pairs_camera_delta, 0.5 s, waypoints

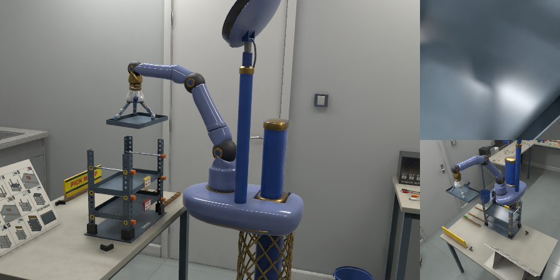R -369 -97 2188, -4 98 20, -94 -10 32, 142, tips 0 -96 132, 96 56 129, -96 55 129. Base. Camera 738, 3 -98 -20

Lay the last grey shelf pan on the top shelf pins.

position x=+8 y=+12 z=-101 rotation rx=-0.3 ry=-0.2 rz=-1.1 thumb thumb_x=+0 thumb_y=-37 thumb_z=-36 index index_x=+2 index_y=+18 index_z=-19 middle middle_x=-1 middle_y=+18 middle_z=-19
